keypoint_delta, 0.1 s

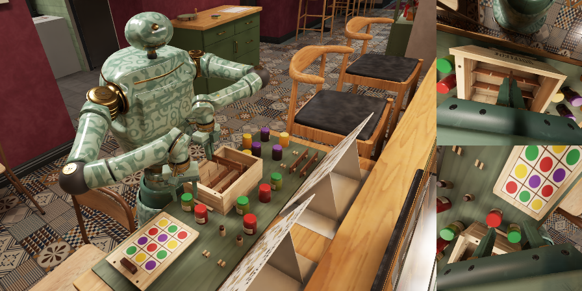R -157 679 748, 0 100 0, -99 0 -11, 58. L -78 676 965, 5 100 -3, 61 0 79, 4. Base. Camera 813, -4 55 84, 100 7 0

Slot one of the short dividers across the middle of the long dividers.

L501504501497501496503501503 B500500500
